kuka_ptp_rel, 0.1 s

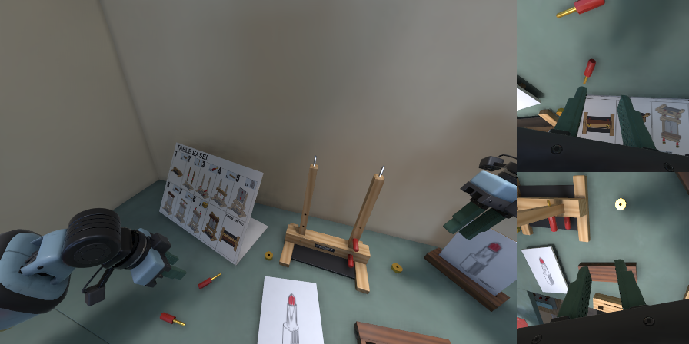R joints 101 70 -49 92 -78 104 31, 490 -429 240, 2 32 -95, -11 -94 -32, 30. L joints 80 55 -52 124 68 -79 10, 486 203 111, 30 -32 -90, 75 66 2, 38. Torso joints 361. Base. Camera 220 0 545, 86 0 -52, 0 -100 0

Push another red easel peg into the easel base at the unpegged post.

R: PTP_REL {A1 0.00, A2 0.04, A3 0.01, A4 0.07, A5 0.02, A6 -0.01, A7 0.04}
L: PTP_REL {A1 -0.95, A2 -1.31, A3 -1.10, A4 -1.40, A5 -0.96, A6 1.18, A7 -2.13}
